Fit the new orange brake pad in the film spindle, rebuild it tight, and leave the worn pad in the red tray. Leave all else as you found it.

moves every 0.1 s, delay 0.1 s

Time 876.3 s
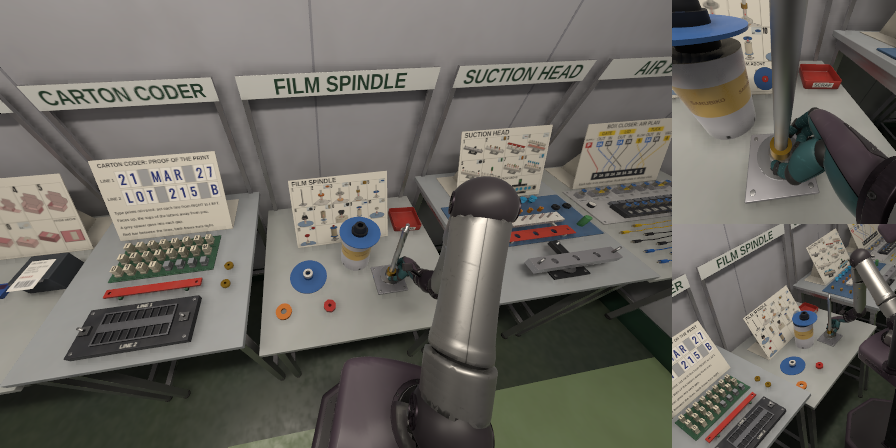C548 R557697359448584514526500597019t515523624i516570626m506544569r491540561l480539555e565570318 E513548

hold
R500498499m500500497r499501498l500501498
R501491499
R501480499
R501464499t504535487m500501498r500501499l500501499
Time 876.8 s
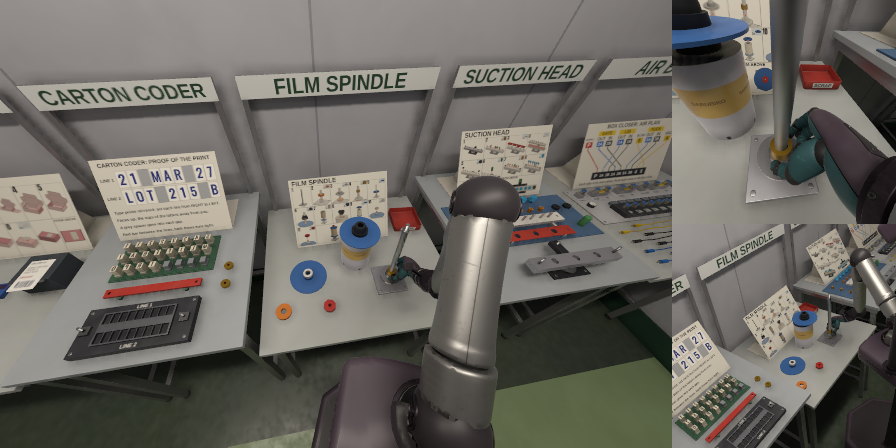C548 R557696359448584514526500597019t515522624i514569626m506544565r490540558l479540552e565569318 E513548

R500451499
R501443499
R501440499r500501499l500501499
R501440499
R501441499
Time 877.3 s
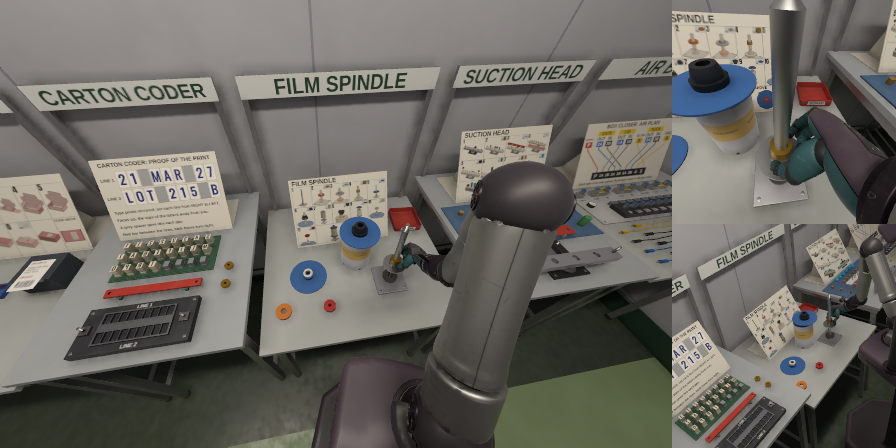C548 R557674360448584514526500597020t515522624i514569626m506545563r490542557l478542551e561552302 E513548

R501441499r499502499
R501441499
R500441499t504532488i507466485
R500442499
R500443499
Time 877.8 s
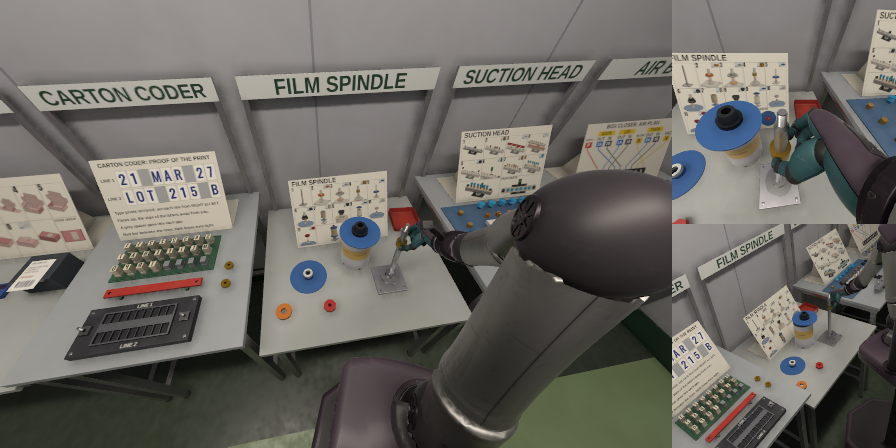C548 R557647360448584515526500597014t515526624i515565625m506545563r489543556l478542551e554539278 E513548

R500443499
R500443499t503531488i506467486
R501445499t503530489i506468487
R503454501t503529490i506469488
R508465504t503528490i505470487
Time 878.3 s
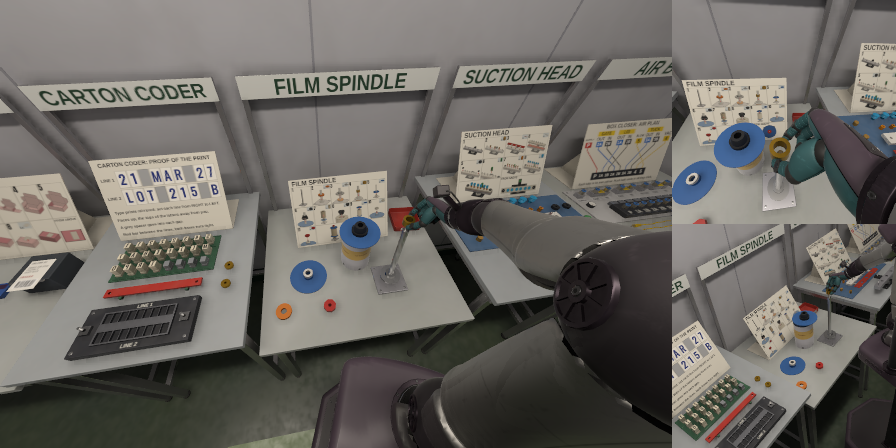C548 R558620360448584515526499597014t515526624i515566626m506545563r489543556l478542551e548534257 E513548

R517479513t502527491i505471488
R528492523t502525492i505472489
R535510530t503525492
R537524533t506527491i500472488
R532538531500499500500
